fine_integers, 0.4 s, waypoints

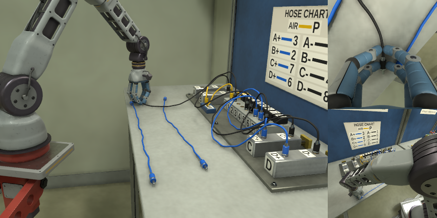R 772 -269 16, 0 -1 -100, -77 63 -1, 1, tips 19 -7 148, 18 9 147, -18 13 146, -18 -12 146. Base. Camera -469 -620 402, 93 18 -32, 19 -98 0
77229,-26883,1563,13428,-28370,193,82,1863,-736,14773,1842,946,14748,-1842,1350,14583,-1842,-1153,14600,0,0,0

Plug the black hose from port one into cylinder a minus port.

77224,-26887,1434,13431,-28378,182,1823,1863,-1839,14660,1842,1810,14648,-1842,1775,14637,-1842,-1802,14650,0,1,-1
